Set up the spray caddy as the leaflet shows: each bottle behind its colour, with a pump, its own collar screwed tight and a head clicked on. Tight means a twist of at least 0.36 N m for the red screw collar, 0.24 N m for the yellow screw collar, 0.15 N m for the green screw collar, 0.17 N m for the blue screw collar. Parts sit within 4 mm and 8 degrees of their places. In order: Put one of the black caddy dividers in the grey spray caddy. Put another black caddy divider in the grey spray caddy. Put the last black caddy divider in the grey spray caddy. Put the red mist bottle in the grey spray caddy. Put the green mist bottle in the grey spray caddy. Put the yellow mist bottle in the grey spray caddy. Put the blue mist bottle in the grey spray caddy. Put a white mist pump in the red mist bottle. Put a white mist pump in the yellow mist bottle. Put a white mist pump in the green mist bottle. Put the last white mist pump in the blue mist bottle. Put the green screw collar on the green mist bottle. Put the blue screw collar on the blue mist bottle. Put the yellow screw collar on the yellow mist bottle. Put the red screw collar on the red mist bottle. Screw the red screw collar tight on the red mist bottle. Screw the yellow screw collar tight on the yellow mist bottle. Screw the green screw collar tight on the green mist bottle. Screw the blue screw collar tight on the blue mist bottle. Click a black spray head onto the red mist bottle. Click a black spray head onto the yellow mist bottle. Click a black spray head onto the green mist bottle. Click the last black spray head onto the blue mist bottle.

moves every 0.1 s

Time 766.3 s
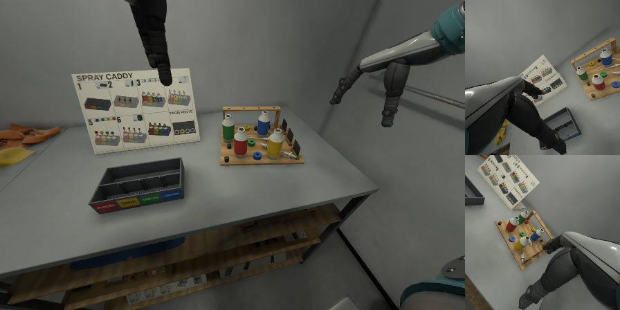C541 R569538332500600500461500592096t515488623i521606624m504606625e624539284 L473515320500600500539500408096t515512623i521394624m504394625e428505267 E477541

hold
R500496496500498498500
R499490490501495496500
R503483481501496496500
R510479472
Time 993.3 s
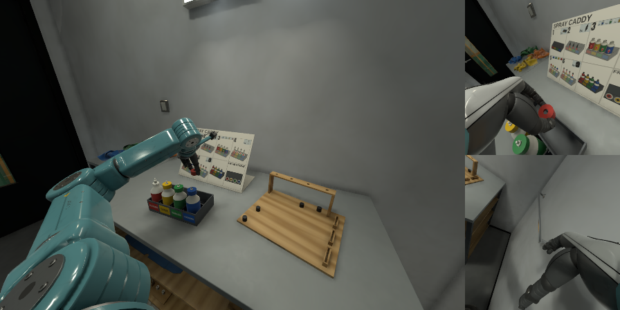C521 R601535173500600500582500557096t515488623i521606624m504606625e576544116 L459570394522595522572499431016t516476624i516434626m506455563e412554332 E555521

L449482493500503501500
Re501500500 L448482493500503501500e477505473
Re500501500 L448482493500503500500e476495470
L449484493500503500500e477490469
L454497494e478494466
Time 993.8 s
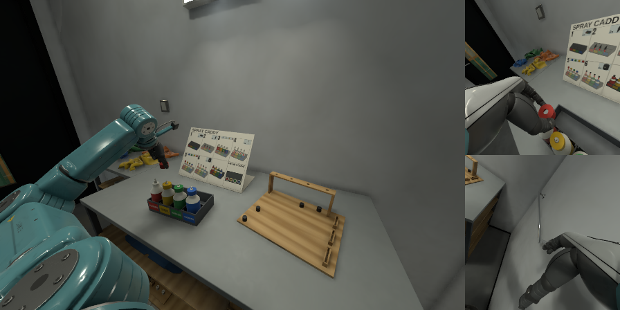C521 R601535173500600500582500557096t515488623i521606624m504606625e576544116 L434562391523595521568499427016t516476624i516434626m506455563e399556316 E555521

L462512495500502501500t500491498i501510497m500499499
L478523497t500494499i501506499
L492526499t500495499m500500501
L499517500t500495499i501505499m500501502
Lm500501503
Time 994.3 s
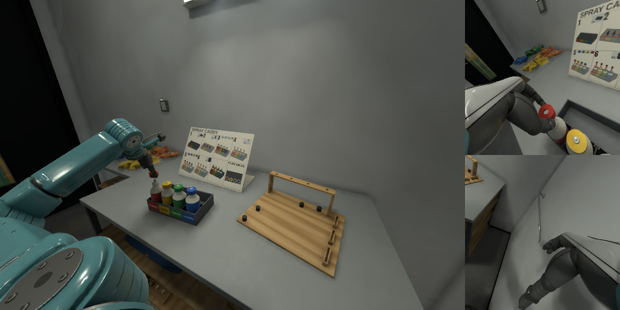C521 R601535172500600500582500557096t515488623i521606624m504606625e576544116 L423570389523595520567500426017t516476624i516434626m506455564e393557305 E555521

Li500506498
hold
L500501500
L501505498
L501509497
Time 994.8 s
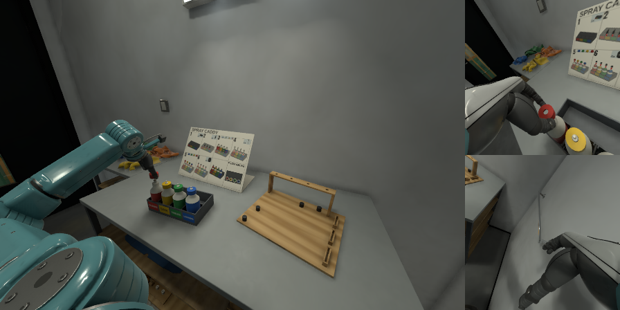C521 R601535172500600500582500557096t515488623i521606624m504606625e576544116 L423571389523595520567500426017t515477624i515434625m506456565e393558305 E555521

L500511498
L500511499
L500511500
L500511500
L500510500
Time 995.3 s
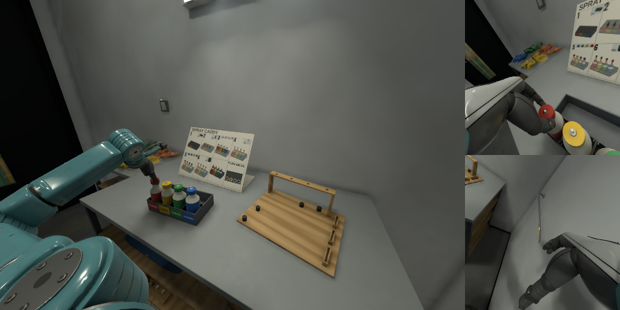C521 R601535172500600500582500557096t515488623i521606624m504606625e576544116 L423577389523595520567500426016t515477624i515434625m506456565e392559302 E555521

L500508500
hold
L500501500
L500501500t500494499i501506499
Lt500495499i501505499
Lt500493499i501507499
Lt500492498i501509498m500500499
Lt500491498i501510498m500500498
Lt500490498i501511497m500499498
Lt500489498i502512497
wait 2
Lt500494499i500506499
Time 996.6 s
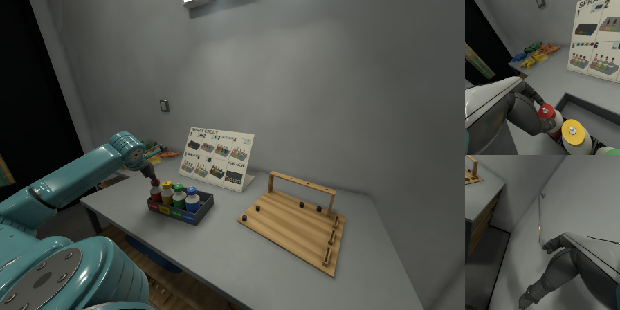C521 R601535173500600500582500557096t515488623i521606624m504606625e576544116 L423579389523595520567500426016t516476624i516434626m506455563e392560302 E555521

Lt500501500i499500500
Li500499500
Lt500502500i500499500
Lt500502500i500498500
Lt500503500i500497500
Lt500507500i500490500m500501504
Lt500505500i500492500m500500506
Lt500503500m500500506
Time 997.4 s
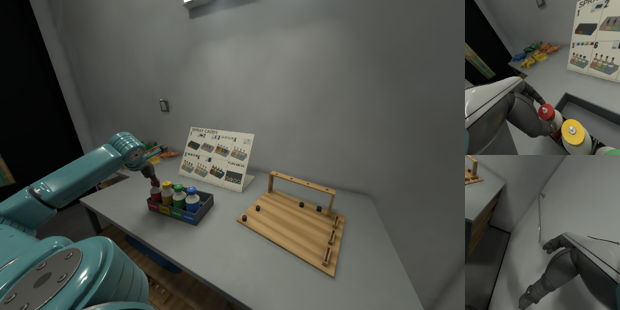C521 R601535172500600500582500557096t515488623i521606624m504606625e576544116 L423579389523595520567500426027t515483624i515425626m506456566e392560302 E555521

Lm500500506
Lm500501505
Lm500501504
L499495499
L496485497e501501502
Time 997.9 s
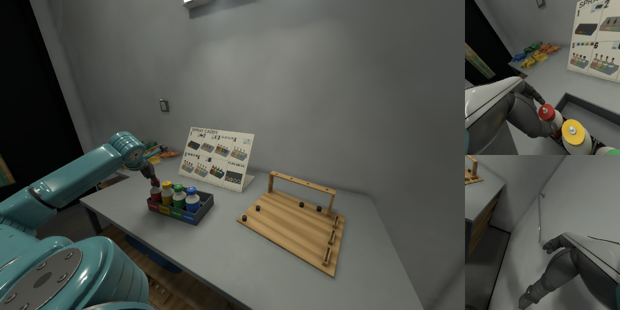C521 R601535172500600500582500557096t515488623i521606624m504606625e576544116 L423579388523595520567500426028t515483624i515423626m506456573e392559302 E555521

L495478495
L495477495
L496483496499500500500
L498493498
hold
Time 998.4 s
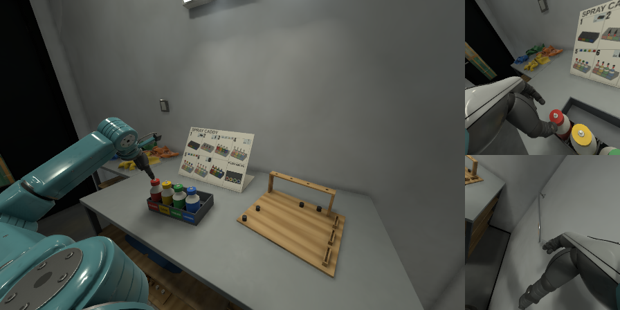C521 R601535172500600500582500557096t515488623i521606624m504606625e576544116 L421569386523595520567499426028t515483624i515423626m506456574e392558303 E555521

L500500500
hold
hold
R499499501499499499500
R497497504497497499500
R494494506495495498500
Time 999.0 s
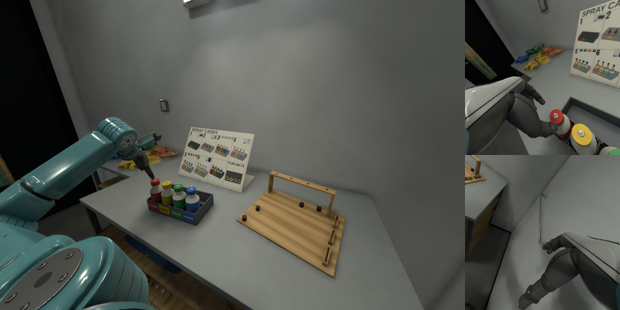C521 R600534173501600498581500558096t515488623i521606624m504606625e575542116 L421569386523595520567499426028t515483624i515423626m506456574e392558303 E555521

R492492507494494497500e495481499
R490492506493494496500e490477497
R488491504491494496500e485474495
R486492502490494497500e480472494
R485493499491495498500e474472493
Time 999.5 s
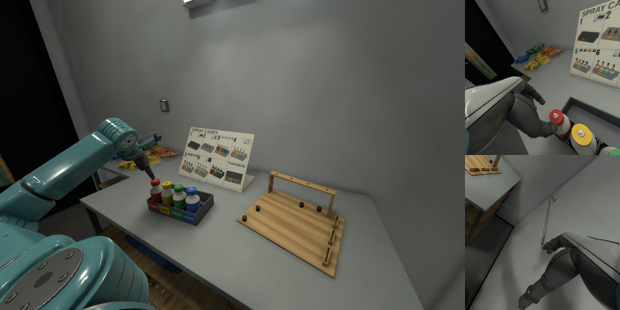C521 R594530175509598481574506567096t515488623i521606624m504606625e569530114 L421570386523595520567499426028t515483624i515423626m506456574e392558303 E555521

R484495494492497498500e468475491
R484497489493499499500e462479490
R484498485496502501500e457484489
R484500482499503502500e453491489
R484502479502504502500e450497489
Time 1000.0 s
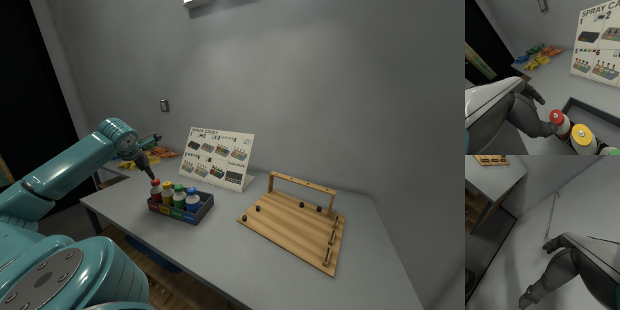C521 R585528167508596473575512566096t515488623i521606624m504606625e548520109 L421570386523595520567499426028t515483624i515423626m506456574e392558303 E555521

R484505478505505503500e450504490
R484506478507506503500e452510492
R486507480509506503500e456515494
R487508482510505502500e460517496
R488508484510504502500e466518497
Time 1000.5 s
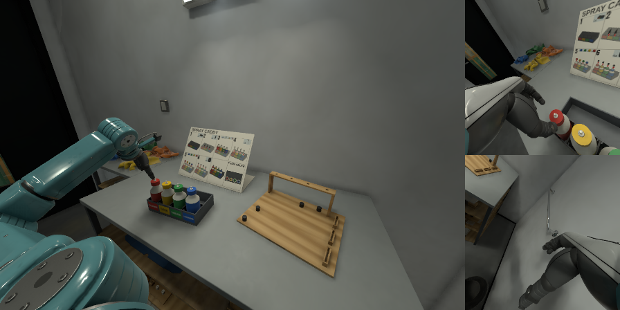C521 R578532158502599487580507560096t515488623i521606624m504606625e523526105 L421570386523595520567499426028t515483624i515423626m506456574e392558303 E555521

R490507488510504501500e473517499
R493506491508503501500e479514500
R496505494506502501500e486510500
R499500501500500500500
hold
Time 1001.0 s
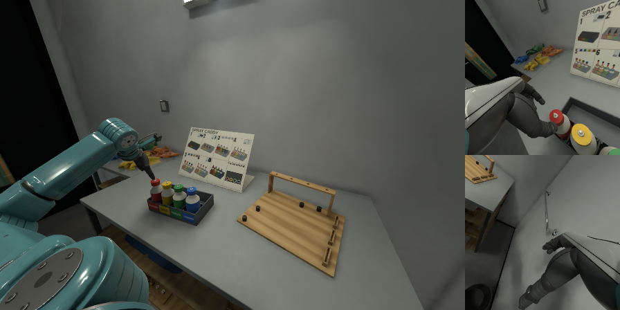C521 R575534155501600496582502558096t515488623i521606624m504606625e516531104 L421570386523595520567499426028t515483624i515423626m506456574e392558303 E555521

hold
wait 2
E498500
E487499
E468498
E443496
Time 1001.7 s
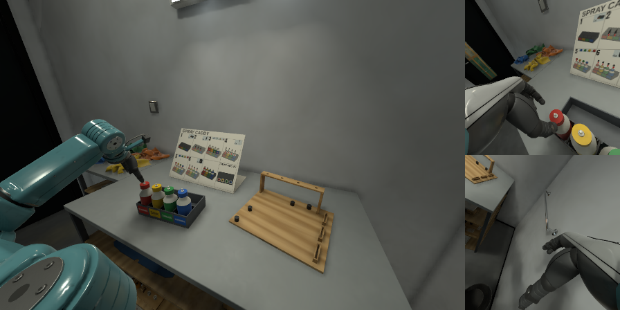C520 R581534162501600496577502564096t515488623i521606624m504606625e526531106 L408570379521595522573499431028t515483624i515423626m506456574e386558294 E551520

E418495
E394493
E373492
E355491
E342490
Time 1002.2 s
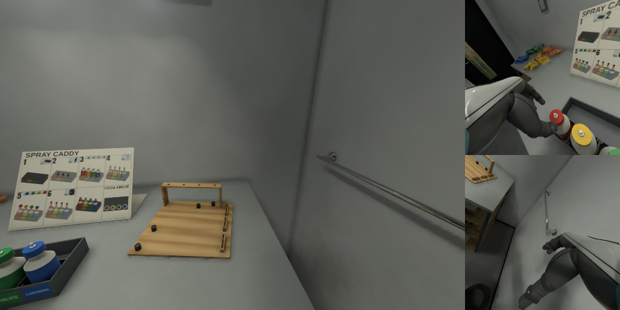C518 R604535215503600497531502595096t515488623i521606624m504606625e587532139 L342571307506595529598499481028t515483624i515423626m506456574e369559223 E518518

E332490
E326490
E325489
E329489
E337490
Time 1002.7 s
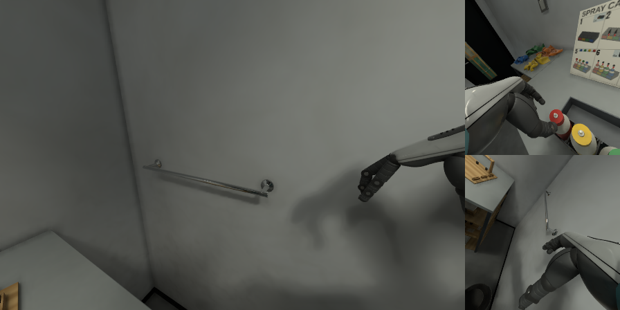C515 R563536312504600501433502574096t515488623i521606624m504606625e621533260 L352572131478595520566499575028t515483624i515423626m506456574e439560112 E458515

E349491
E365492
E385493
E408494
E434496
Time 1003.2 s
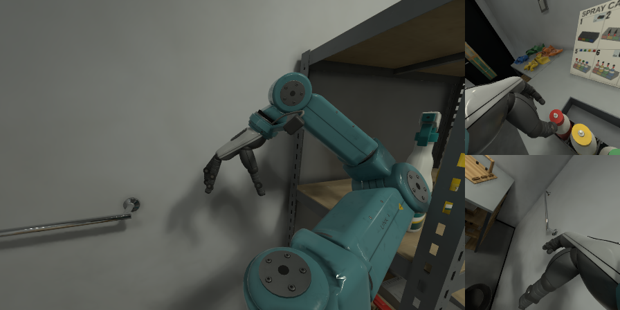C512 R497537333503600504401502516096t515488623i521606624m504606625e575534328 L446573060470595502504499600028t515483624i515423626m506456574e525561100 E420512

E460498
hold
hold
hold
hold
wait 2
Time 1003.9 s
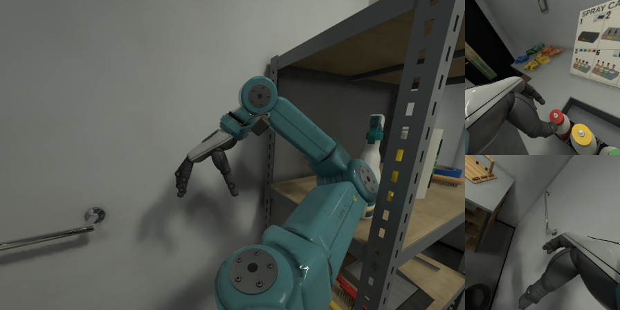C512 R486537332502600504400502506096t515488623i521606624m504606625e564534335 L463573056470595499494499600028t515483624i515423626m506456574e537561103 E414512

L501499497498504500500
L501497494496509501500
L502496492494513501500
L502495490492515501500
L502494489491516501500
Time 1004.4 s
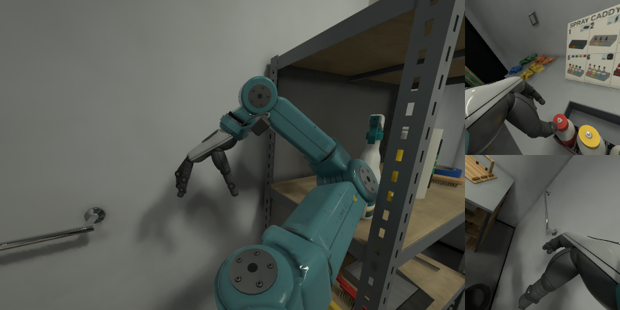C512 R486537332502600504400502506096t515488623i521606624m504606625e564534335 L463571052469595496512508599028t515483624i515423626m506456574e540563105 E414512

L503494489491517501500
L503495489492517502500
L503495489492516502500
L502495489491516501500e501510503
L503495489491517501500e499511502
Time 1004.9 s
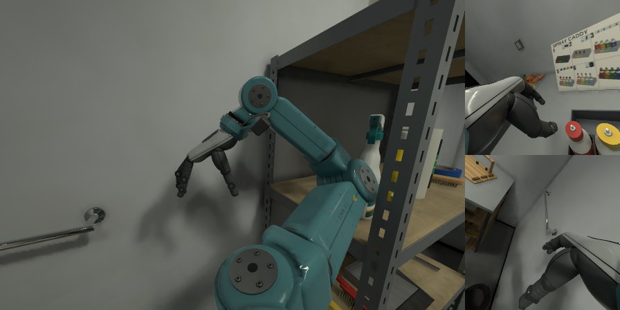C512 R486537332502600504400502506096t515488623i521606624m504606625e564534335 L464568047465593492538522590028t515483624i515423626m506456574e543567108 E414512

L503495489492517501500
L502494489492516501500
L502494489491516502500
L503495489491517502500
L503495489491517501500
